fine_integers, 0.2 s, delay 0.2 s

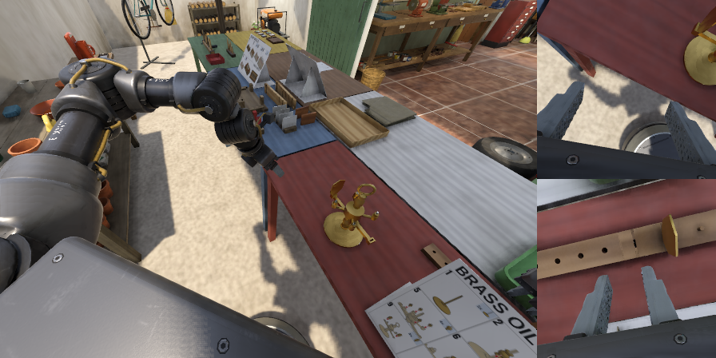R 435 -522 152, 18 -18 -97, -71 -70 0, 32. L 544 181 273, 42 -25 -87, -51 -86 0, 84. Base. Camera 123 27 715, 62 24 -75, 36 -93 0
43529,-52227,15221,27852,-11678,3626,3173,54356,18105,27327,28108,-7773,7338,8381,0,0,0

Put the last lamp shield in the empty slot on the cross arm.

39691,-57858,13030,27822,-11683,3656,3173,54389,18129,27329,28109,-7771,7344,8381,2,-1,-2
